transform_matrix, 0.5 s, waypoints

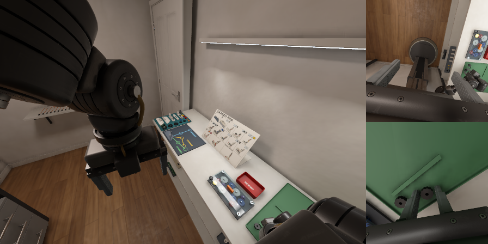R 122 -454 18, 0 1 -100, -95 30 0, 33. L 316 -1 537, 0 0 -100, 0 -100 0, 110. Base. Head -23 34. Camera 132 -35 799, 76 -32 -57, -39 -92 0
right matrix: -0.305 -0.952 0.005 0.122 -0.952 0.305 0.006 -0.454 -0.007 -0.003 -1.000 0.018; gripper: 0.033
left matrix: 1.000 0.002 -0.001 0.316 0.002 -1.000 0.000 -0.001 -0.001 0.000 -1.000 0.537; gripper: 0.110
base: 0.000 0.000 0.000
head: -0.399 0.601

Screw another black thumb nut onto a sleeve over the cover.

right matrix: -0.305 -0.952 0.004 0.122 -0.952 0.305 0.004 -0.453 -0.005 -0.002 -1.000 0.017; gripper: 0.000
left matrix: 1.000 0.003 -0.001 0.316 0.003 -1.000 0.000 -0.001 -0.001 0.000 -1.000 0.537
